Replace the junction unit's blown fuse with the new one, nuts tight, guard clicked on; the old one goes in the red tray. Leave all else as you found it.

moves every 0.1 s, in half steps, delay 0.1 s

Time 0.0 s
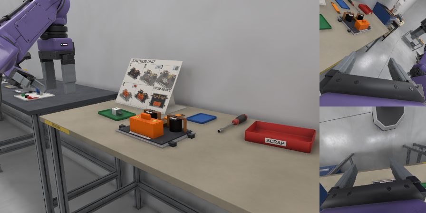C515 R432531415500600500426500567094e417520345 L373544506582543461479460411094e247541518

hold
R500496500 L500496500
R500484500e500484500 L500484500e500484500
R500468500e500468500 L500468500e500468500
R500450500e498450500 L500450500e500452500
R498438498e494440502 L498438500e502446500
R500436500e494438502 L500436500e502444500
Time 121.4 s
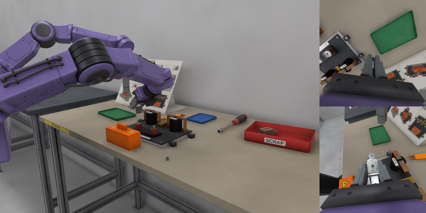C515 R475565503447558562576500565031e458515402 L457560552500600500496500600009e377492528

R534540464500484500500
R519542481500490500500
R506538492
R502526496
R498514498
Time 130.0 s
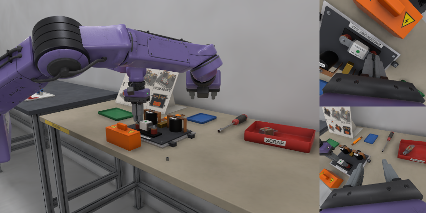C515 R532545454513557581599500484054e453502367 L474581504500600500410500544009e393510522

hold
hold
L500500500500500500510
L500500500500500500508
hold
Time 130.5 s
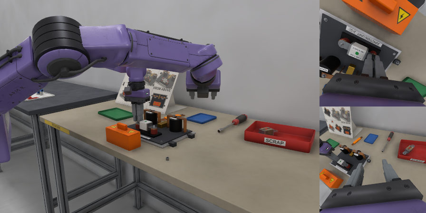C515 R532545454513557581599500484054e453502367 L474581504500600500412500547017e393510522

hold
L498500500500492500500
L498500500500452500500
L500498500500406500500
L500498500500370500500
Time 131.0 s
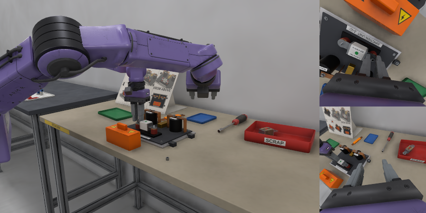C515 R532545454513557581599500484054e453502367 L474581504500600500406500533017e393510522

L500500500500358500500
L500500500500356500500e501490490
L500500500500356500500
L500498500500356500500
L500500500500356500500
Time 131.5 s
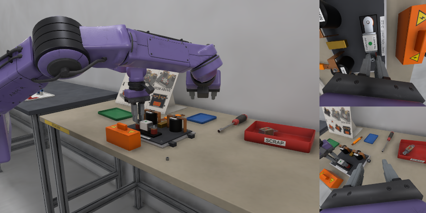C515 R532545454513557581599500484054e453502367 L474581503500600500425500433017e393508520

L500500500500356500500
L500500500500356500500
L500500500500356500500e501488488
L498500500500358500500
L502500500502358500500
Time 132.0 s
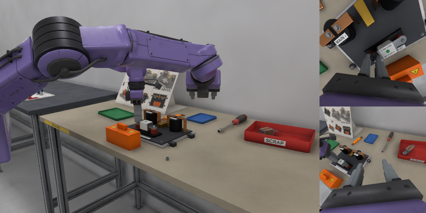C515 R532544454513557581599500484054e453502367 L474581504500600499535499406017e393506518

L500500500500356500500
L500500500500356500500
L498498502500356500500e501488484
L498500500500358500500
L500500500500356500500
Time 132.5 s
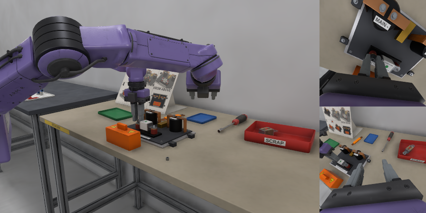C515 R532545454513557581599500484054e453502367 L474581504500600500599500488017e393504515

L500500498500356500500
L500500500500356500500
L500498500500358500500e501488476
L498500502500356500500
L500498500500356500500
